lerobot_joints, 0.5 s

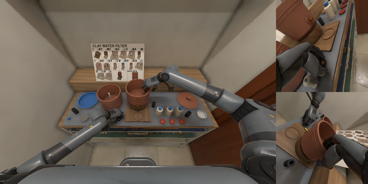R joints 47 53 -53 103 84 -53 -47, 588 -88 191, 26 0 -97, 0 100 0, 36, tips 17 20 123, 26 73 125, 6 74 124, -15 73 121. L joints -3 48 -40 118 31 -44 2, 424 151 28, 0 0 -100, -71 71 0, 36, tips 16 -18 124, 26 -70 125, 6 -70 125, -13 -40 67. Torso joints 761. Base. Head 0 50. Camera 127 0 712, 64 0 -77, 0 -100 0
{"right_j1.pos": 47.0, "right_j2.pos": 53.2, "right_j3.pos": -52.7, "right_j4.pos": 102.8, "right_j5.pos": 83.6, "right_j6.pos": -53.4, "right_j7.pos": -47.2, "right_grip.pos": 38, "right_thumb_x.pos": 16.5, "right_thumb_y.pos": 20.5, "right_thumb_z.pos": 123.4, "right_index_x.pos": 25.9, "right_index_y.pos": 73.3, "right_index_z.pos": 124.9, "right_middle_x.pos": 5.6, "right_middle_y.pos": 73.6, "right_middle_z.pos": 124.3, "right_ring_x.pos": -15.0, "right_ring_y.pos": 73.4, "right_ring_z.pos": 120.6, "left_j1.pos": -3.2, "left_j2.pos": 48.3, "left_j3.pos": -40.2, "left_j4.pos": 118.1, "left_j5.pos": 31.5, "left_j6.pos": -44.4, "left_j7.pos": 2.3, "left_grip.pos": 37, "left_thumb_x.pos": 16.4, "left_thumb_y.pos": -18.3, "left_thumb_z.pos": 123.8, "left_index_x.pos": 25.7, "left_index_y.pos": -70.5, "left_index_z.pos": 124.7, "left_middle_x.pos": 5.6, "left_middle_y.pos": -70.4, "left_middle_z.pos": 124.6, "left_ring_x.pos": -13.1, "left_ring_y.pos": -40.3, "left_ring_z.pos": 66.5, "t1.pos": 761.1, "forward.pos": 0.0, "left.pos": 0.0, "turn_left.pos": 0.0, "pan.pos": 0.0, "tilt.pos": 50.0}

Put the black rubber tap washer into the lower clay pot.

{"right_j1.pos": 47.0, "right_j2.pos": 53.1, "right_j3.pos": -52.7, "right_j4.pos": 102.7, "right_j5.pos": 83.6, "right_j6.pos": -53.4, "right_j7.pos": -47.2, "right_grip.pos": 38, "right_thumb_x.pos": 16.6, "right_thumb_y.pos": 20.6, "right_thumb_z.pos": 123.5, "right_index_x.pos": 26.2, "right_index_y.pos": 73.5, "right_index_z.pos": 124.9, "right_middle_x.pos": 5.6, "right_middle_y.pos": 74.4, "right_middle_z.pos": 124.0, "right_ring_x.pos": -15.3, "right_ring_y.pos": 73.2, "right_ring_z.pos": 120.7, "left_j1.pos": -3.2, "left_j2.pos": 48.3, "left_j3.pos": -40.3, "left_j4.pos": 117.9, "left_j5.pos": 31.5, "left_j6.pos": -44.1, "left_j7.pos": 2.2, "left_grip.pos": 10, "left_thumb_x.pos": 16.3, "left_thumb_y.pos": -27.5, "left_thumb_z.pos": 124.1, "left_index_x.pos": 24.2, "left_index_y.pos": -61.0, "left_index_z.pos": 124.8, "left_middle_x.pos": 5.6, "left_middle_y.pos": -64.3, "left_middle_z.pos": 124.8, "left_ring_x.pos": -13.1, "left_ring_y.pos": -40.3, "left_ring_z.pos": 66.6, "t1.pos": 761.1, "forward.pos": 0.0, "left.pos": 0.0, "turn_left.pos": 0.0, "pan.pos": 0.2, "tilt.pos": 50.0}
